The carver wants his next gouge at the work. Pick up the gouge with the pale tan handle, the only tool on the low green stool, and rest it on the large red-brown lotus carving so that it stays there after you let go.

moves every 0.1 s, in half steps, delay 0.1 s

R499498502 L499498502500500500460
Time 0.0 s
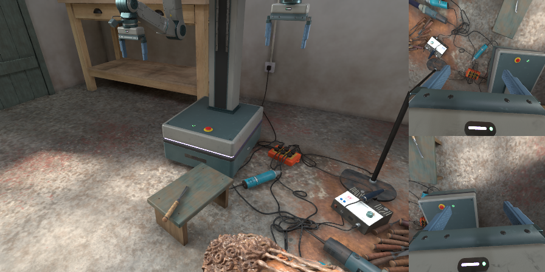C530 R420564535500600500412500547110e459543610 L569541474500600500412500547110e651468506

R496498492 L495504494500500500460
R486500478 L484514484500500500460
R479500461 L472528471498498499500
R468500444 L458540459
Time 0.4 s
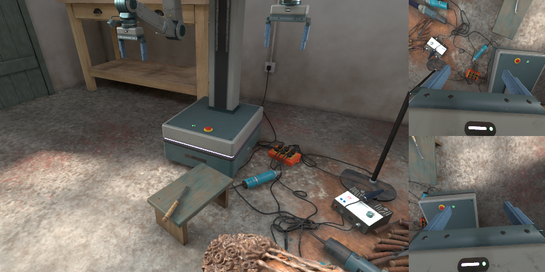C530 R419564533500600500412500547110e458543607 L567543471500600500411500547089e647484512

R462500432 L447548451498496499461
R456498420 L435556440
R451496410 L423562432500496500500
R455496415 L412564427
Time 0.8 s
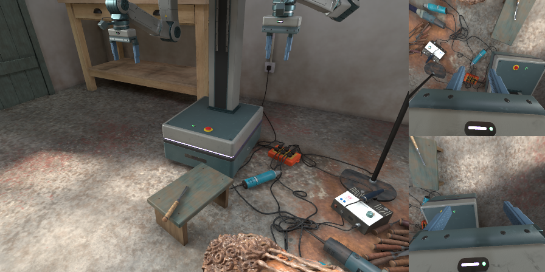C530 R412564520500600500412500547110e451543594 L558552462500600500411500545050e624517520

R462496432 L403562425497496500500
R477498457 L399560425497496500500
L395554427
L392550427498496499500
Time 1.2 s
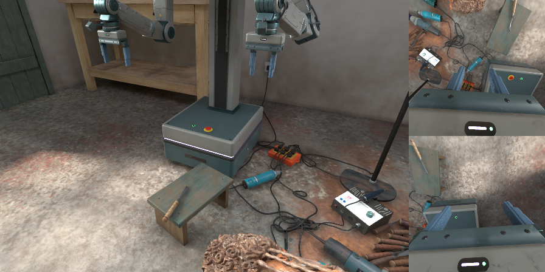C530 R407564511500600500412500547110e446542585 L542562449499600500410499543050e593535519

L389546428498496499500
R499498502 L387542428496496499500
L383538430496496499500
L380532434496496499500
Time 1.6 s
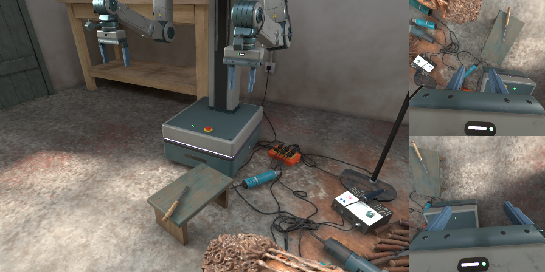C530 R407564511500600500412500547110e446542585 L524570438499600499409500541050e567539514

L379528435497496500500
L377522439497496500500
L376518440497496500500
L372514442497496500500
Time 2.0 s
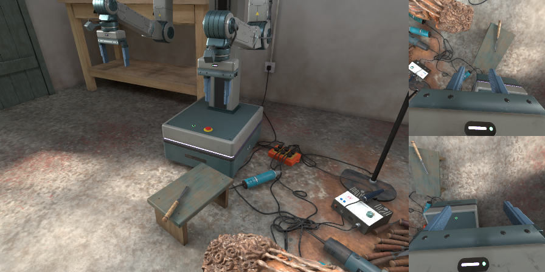C530 R407564511500600500412500547110e446542585 L504574427499600499408500539050e546536507

L372510445497496500500
L370504448497496500500
L371500451497496500500
L376498455497496500500
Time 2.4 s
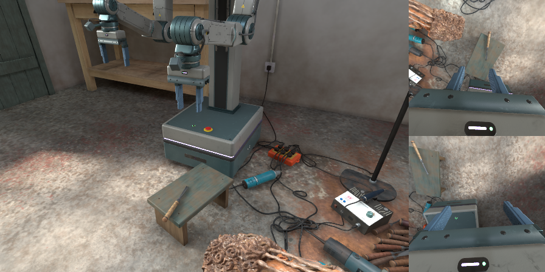C530 R407564511500600500412500547110e446542585 L483576419499600498407500537050e528527498

L388494461497496500500
L411494470497496500500
L436494480
L462494488
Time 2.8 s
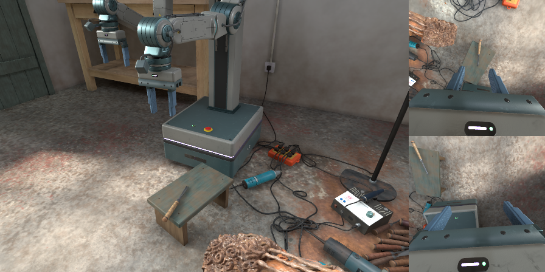C530 R407564511500600500412500547110e446542585 L467576413500600498406501535050e516517491

hold
L494496498
hold
hold
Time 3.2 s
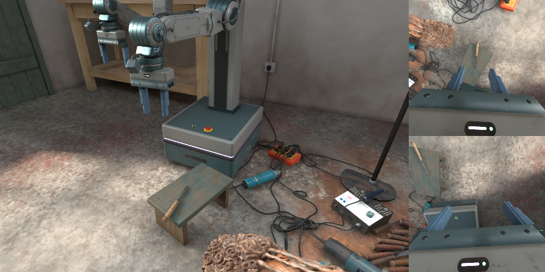C530 R407564511500600500412500547110e446542585 L464576412499600497406500535050e515516489

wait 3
R502496501 L502496501
R502494501
hold
hold
L502496501
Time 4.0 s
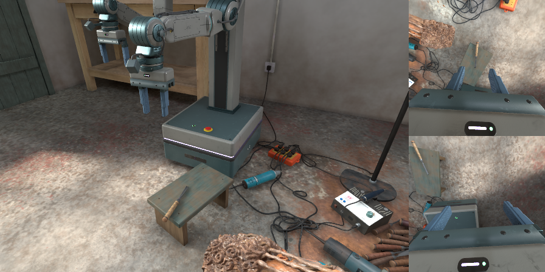C530 R407564511500600500412500547110e446542585 L465575412499600497406500535050e515516489

hold
R502498501
L502498501
R502502501 L502502501
R502508501e498510499 L502508501e501510498
R502518501e498520499 L502516501e501520498
R502528501e500532497 L502526501e501532498
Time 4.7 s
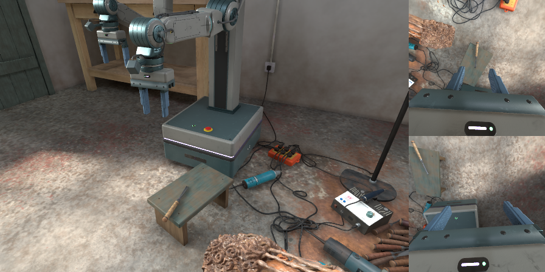C530 R407565511500600500412500547110e447543585 L465577412499600497406500535050e515517490

R500536500e500540497 L502536501e500538497
R500544500e498548499 L502544501e500546497
R500552500e498552499 L502552501e500550497
R502562501e499556502 L500560500e500552497
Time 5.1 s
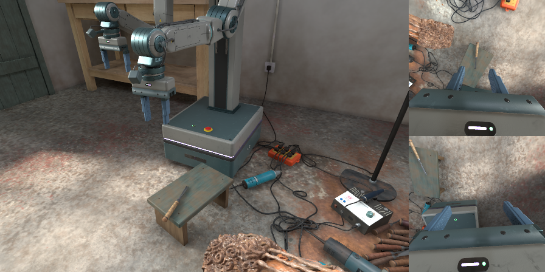C530 R407572511500600500412500547110e446550585 L465584412499600497406500535050e515524490

R502566501e500556503 L500566500e500554497
R502562501e502558501 L500562500e500554497
R502558501e500558500 L502558501e500556497
R502554501e498558499 L502554501e501556498
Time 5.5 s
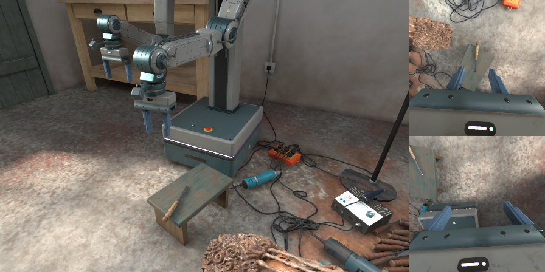C530 R407583511500600500412500547110e447560586 L465595412499600497406500535050e515533489

R502554501e498558499 L502554501e501556498
R500554500e498556499 L502554501e501556498
R500556500e498556499 L502556501e500554497
R500554500e498556499 L502552501e500554497
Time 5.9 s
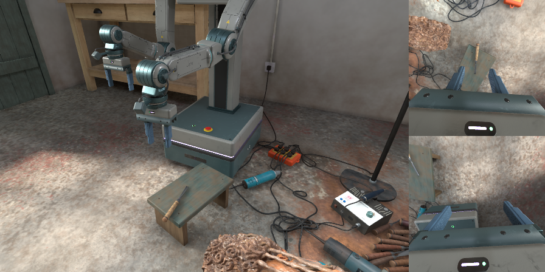C530 R407592511500600500412500547110e447569586 L465604412499600497406500535050e515543489

R502554501e498556499 L500554503e500554497
R502552501e498556499 L500552500e498554499
R502554501e498556499 L499554502e500554497
R502554501e498556499 L500554500e500554497
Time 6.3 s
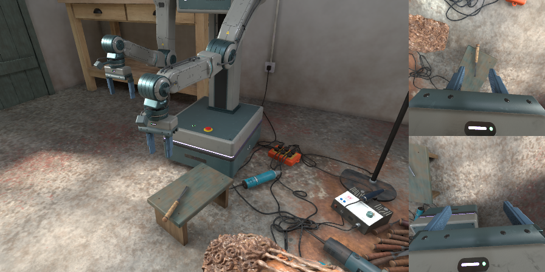C530 R407601511500600500412500547110e447578586 L465613412499600497406500535050e515552489

R500552500e498556499 L502552501e500556500
R500554500e498556499 L502554501e501556498
R500554500e498556499 L502552501e501556498
R500556503e500556500 L502556501e500554497
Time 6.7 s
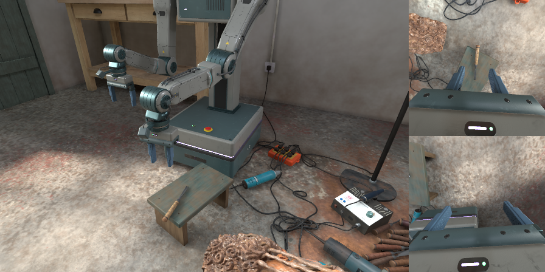C530 R407610511500600500412500547110e447587586 L465622412499600497406500535050e515561489

R500554503e500556500 L500554500e500554497
R502552501e498556499 L500552500e500554497
R500552500e498556499 L500552500e498556499
R500554500e498556499 L502554501e500556500
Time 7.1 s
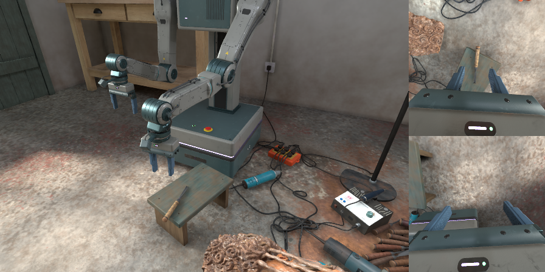C530 R407620511500600500412500547110e447596586 L465631412499600497406500535050e515570489

R500554500e498556499 L500552503e500556500
R500554500e498556499 L502554501e500556500
R502556501e500556500 L500556500e500556497
R502556501e500558500 L500556500e500556497
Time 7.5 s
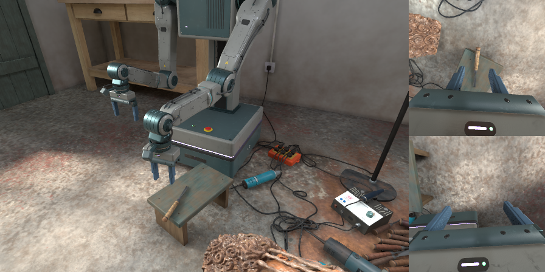C530 R407629511500600500412500547110e447606586 L465641412499600497406500535050e515579489

R502556501e500558500 L500556500e500556497
R500554500e498558499 L500554500e500556500
R500554500e498556499 L502552501e500556500
R500554500e498556499 L502552501e500556500
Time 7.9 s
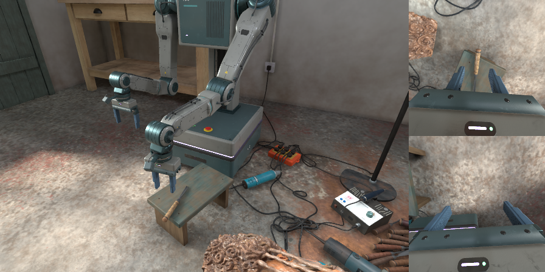C530 R407638511500600500412500547110e447615586 L465650412499600497406500535050e515588489

R500554500e500556500 L502554501e500556500
R502552501e498556499 L500554500e500556500
R502550501e498556499 L500552500e500556500
R502546501e498556496 L500544500e500556500
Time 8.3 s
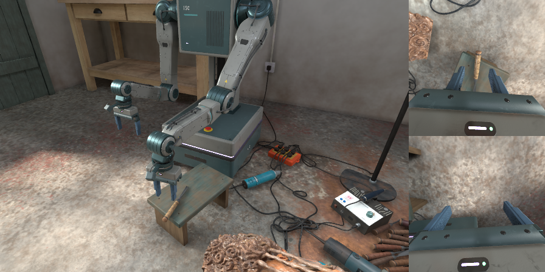C530 R407647511500600500412500547110e447624586 L465659412499600497406500535050e515598489

R500538500e498552496 L500536500e500552500
R500530500e498540496 L499528502e500540500
R500520500e497526498 L500520500e500526500
hold
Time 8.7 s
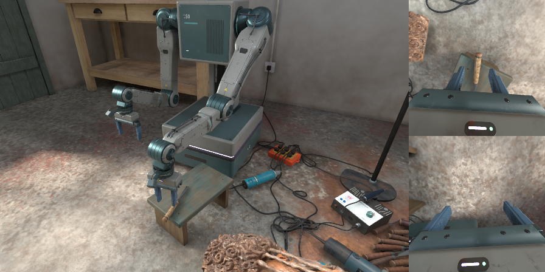C530 R407653511500600500412500547110e446631585 L465665412499600497406500535050e515605489

L502504501
hold
hold
L498530503
L495558504
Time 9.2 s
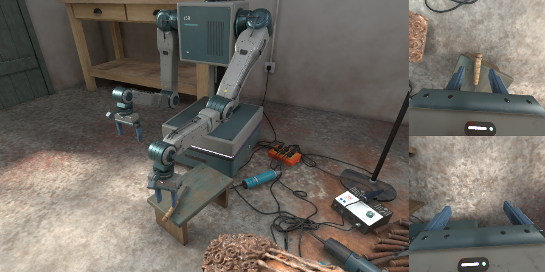C530 R407653511500600500412500547110e446632585 L465665412499600497406500535050e515606489

L495580504499502502500
L496580502
L499564502
L499544502
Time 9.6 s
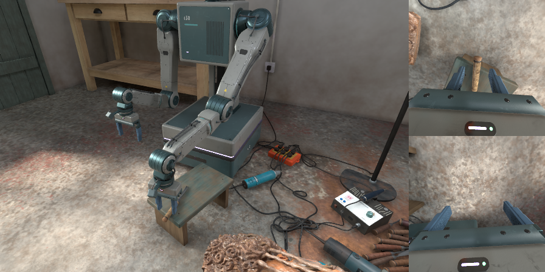C530 R407654511500600500412500547110e446632585 L464678413499600497407500536050e514604487

L500522500
hold
L502502501
L502498501500500500460
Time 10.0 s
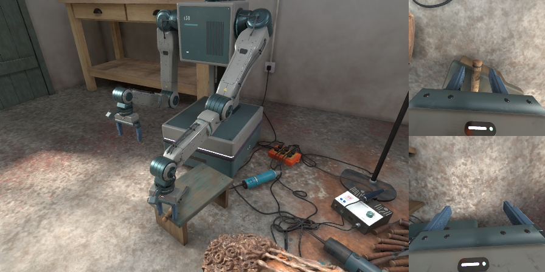C530 R407654511500600500412500547110e446632585 L464682413499600497407500536050e514603486

L502498501500500500460
L502498501500500500460
L500498500500500500460
hold
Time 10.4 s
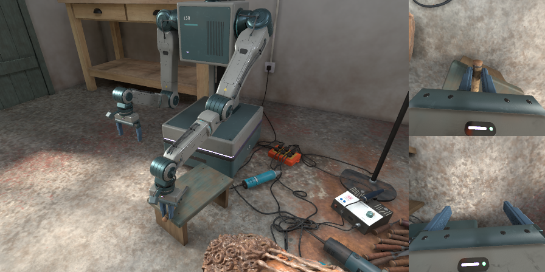C530 R407654511500600500412500547110e446632585 L464682413499600497407500536017e514603486

hold
L502492501
L503468500
L508438499
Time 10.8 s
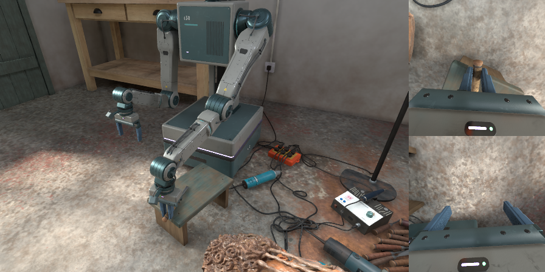C530 R407654511500600500412500547110e446632585 L464681413499600497407500536017e514603487

L520416492
L531412490
L530436492
L518464495
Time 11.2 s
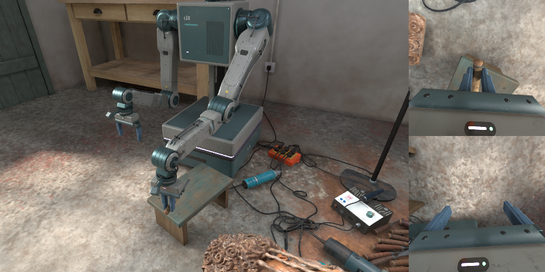C530 R407654511500600500412500547110e446632585 L468669411498600497407500536017e517607489

hold
hold
hold
L510494497500492500500
L519490494500482500500
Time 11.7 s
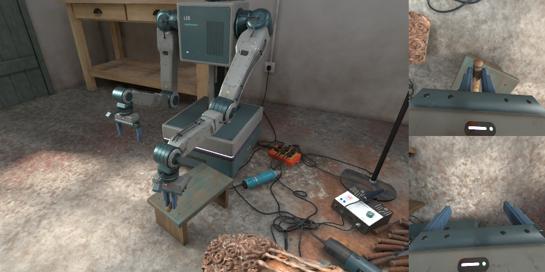C530 R407654511500600500412500547110e446632585 L469667411499600497407500536017e518607489

L532488489502470501500
L545484485502460501500
L553484481503452500500
L557484478503450500500
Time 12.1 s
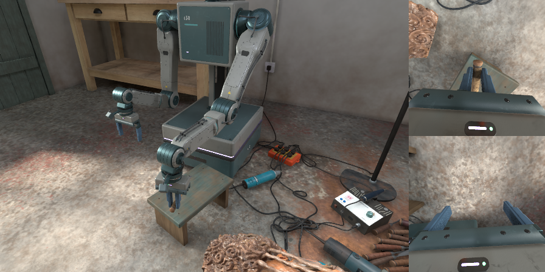C530 R407654511500600500412500547110e446632585 L474666409499600497402499519017e522608488

L557484478503448500500
L558484480503448500500
L558484480501448498500
L558484480500448500500
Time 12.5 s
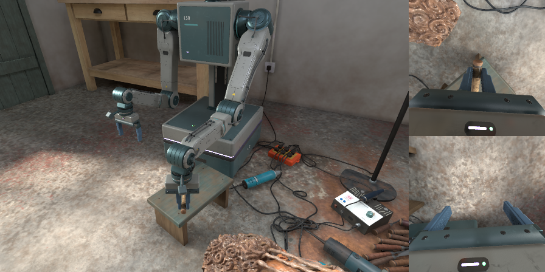C530 R407654511500600500412500547110e446632585 L483664406500600499400500490017e527609486

L557486478500450500500
L558488480502450501500
L557488478502448501500
L558490480502448501500
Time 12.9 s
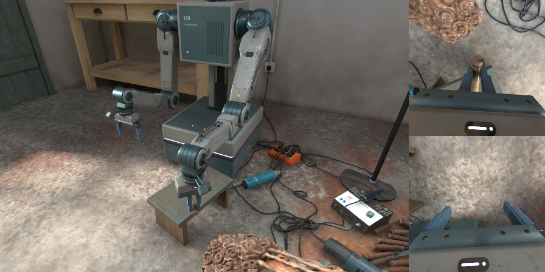C530 R407654511500600500412500547110e446632585 L491662403500600499406500466017e532610484

L558490480502448501500
L558490480502448501500
L558490480502448501500
L557490478502448501500
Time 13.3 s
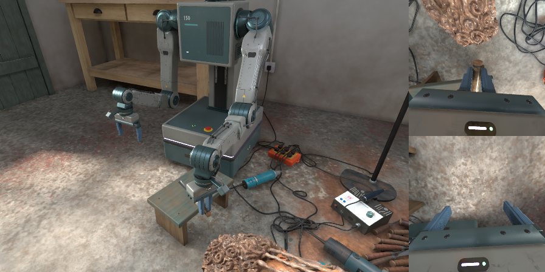C530 R407654511500600500412500547110e446632585 L502661399500600500422500437017e540610481

L558492480502450501500
L557492478502450501500
L559494478502450501500
L557494478500448500500
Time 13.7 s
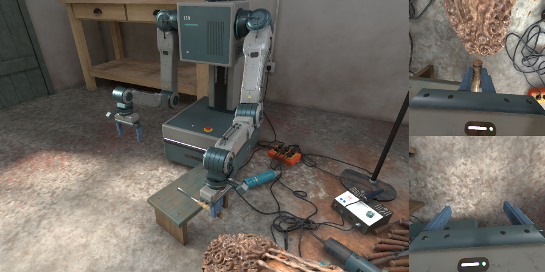C530 R407654511500600500412500547110e446632585 L511660395499600501443500418017e546609478

L559494478500448500500
L558494480499448502500
L559494478500448503500
L557496478500448503500
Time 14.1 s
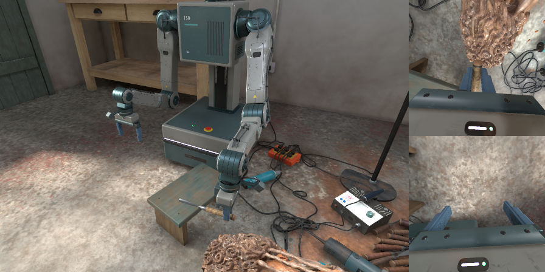C530 R407654511500600500412500547110e446632585 L520660392499600501470500405017e553608476

L557496478500448503500
L557496478499450502500
L558496480499450502500
L559498478500448500500
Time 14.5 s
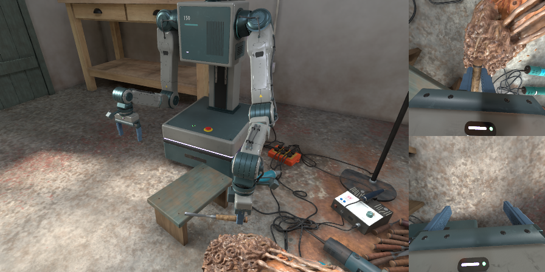C530 R407654511500600500412500547110e446632585 L529660388497600500498500400017e559606474

L558498477499448502500
L558500477499448502500
L557500478499448502500
L558502480499448502500
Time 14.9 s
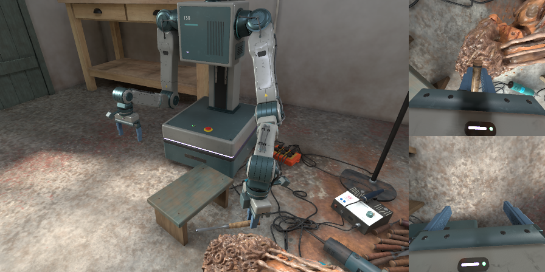C530 R407654511500600500412500547110e446632585 L539660384497600499528500404017e565604472

L557502478499448502500
L557504478499450502500
L551504479499456502500
L543504484499462502500
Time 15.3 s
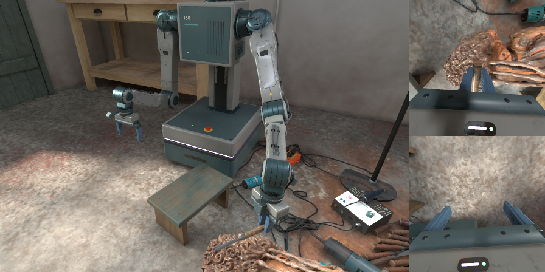C530 R407654511500600500412500547110e446632585 L548661381496600498554500416017e569602470

L532502489499470502500
L522500493500480500500
L512498496
L506496499498496499500
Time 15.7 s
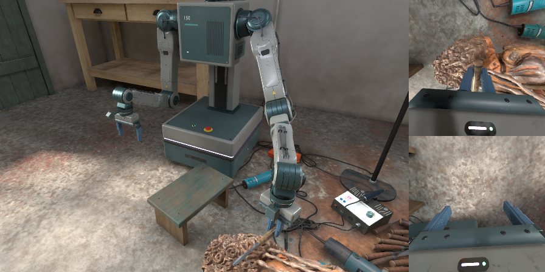C530 R407654511500600500412500547110e446632585 L553662379496600497566501425017e571601469

hold
L500496500
hold
hold
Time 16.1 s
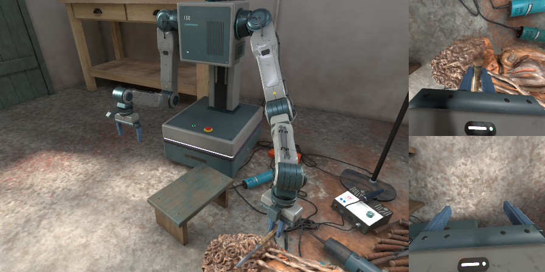C530 R407654511500600500412500547110e446632585 L554662379497600497568500426017e571601469

L498514499
L497534498
L497548498
L497548500
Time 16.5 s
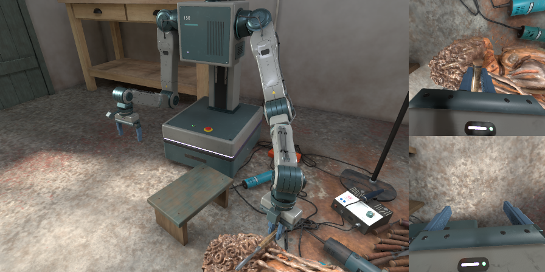C530 R407654511500600500412500547110e446632585 L554667378496600497568500426017e570600468

L499538502
L499526502
L500512500
hold
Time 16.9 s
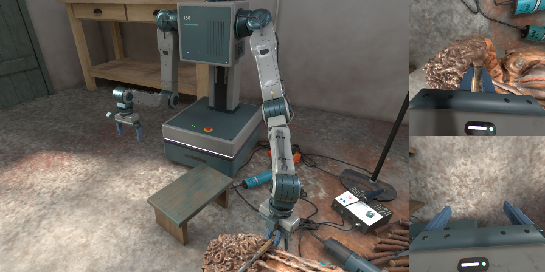C530 R407654511500600500412500547110e446632585 L553672378497600496568500426017e568600468

hold
hold
L499500502502500501517
hold
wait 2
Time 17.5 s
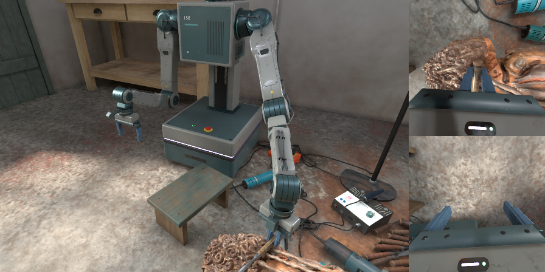C530 R407654511500600500412500547110e446632585 L553673378496600497568500426025e568600468

hold
hold
L502494501
L502486501
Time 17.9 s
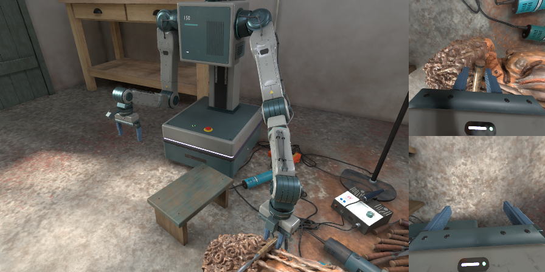C530 R407654511500600500412500547110e446632585 L553673378496600497568501426034e568599467

L500474503
L501454506
L500436510500500500540
L502418518500500500540
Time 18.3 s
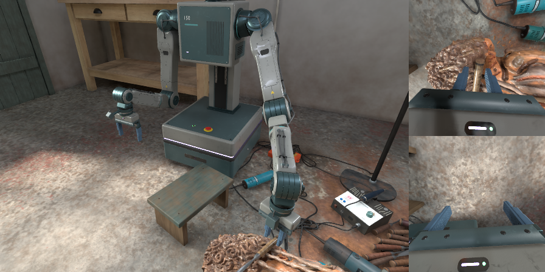C530 R407654511500600500412500547110e446632585 L554667378496600497568500426034e570601469

L501406530500500500540
L501402544500500500540
L502408557500502500540
L502428557501502498540
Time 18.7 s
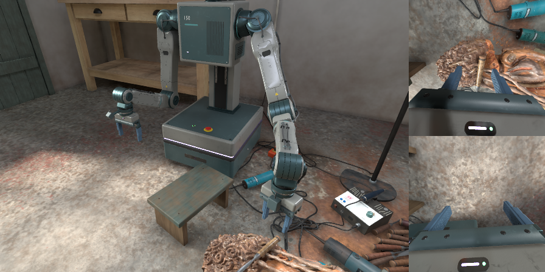C530 R407654511500600500412500547110e446632585 L554653384496600496568500426074e577604474

L501450547501500498536
L501472530
L501486516502500501500
hold
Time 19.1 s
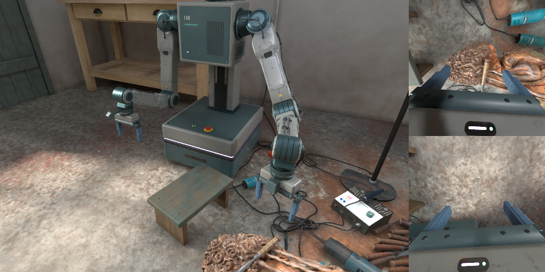C530 R407654511500600500412500547110e446632585 L554647390497600497567500426110e582606477

L500496503
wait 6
L497496500
hold
hold
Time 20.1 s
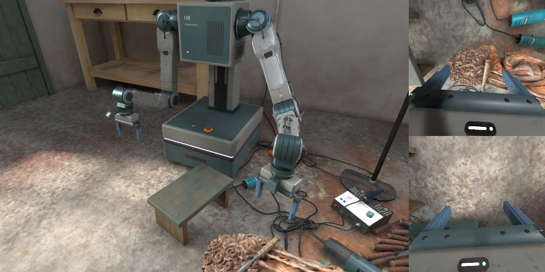C530 R407654511500600500412500547110e446632585 L554647390496600497567501426110e582606477

hold
hold
hold
hold
